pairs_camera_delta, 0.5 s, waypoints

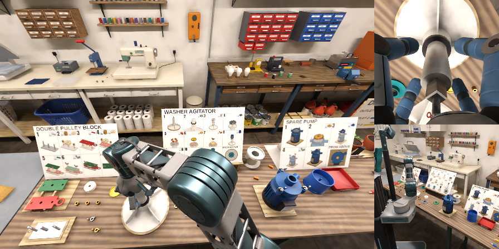R -197 279 611, 0 75 66, -100 6 -7, 74, tips 0 -46 157, 46 0 158, 0 47 158, -47 0 158. Base. Head 45 41. Camera 775, 0 -75 -66

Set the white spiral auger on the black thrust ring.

position x=+65 y=-79 z=-51 rotation rx=-0.1 ry=+0.7 rz=+0.6 grip=+1 thumb thumb_x=+0 thumb_y=+0 thumb_z=+0 middle middle_x=+0 middle_y=+0 middle_z=+0 ring ring_x=+0 ring_y=+0 ring_z=+0 | base forward=+1 left=+0 turn_left=+0.0
